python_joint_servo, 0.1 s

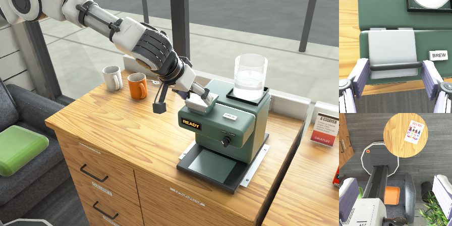R joints 151 0 40 0 -111 0, 563 -248 648, 0 0 -100, 0 -100 0, 96. L joints 116 12 48 -44 -56 97, 754 493 269, 18 55 -82, 98 -10 14, 70. Torso joints 801. Camera 1096 -91 710, -49 65 -59, 83 56 -6
right.servo_j([2.639, 0.000, 0.697, 0.000, -1.940, 0.000])
right.gripper.move(0.096)
left.servo_j([2.016, 0.205, 0.838, -0.770, -0.983, 1.698])
left.gripper.move(0.070)
torso.move(0.801)

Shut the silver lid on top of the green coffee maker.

right.servo_j([2.629, 0.000, 0.681, 0.000, -1.947, 0.001])
left.servo_j([1.990, 0.209, 0.837, -0.741, -0.956, 1.698])
left.gripper.move(0.068)
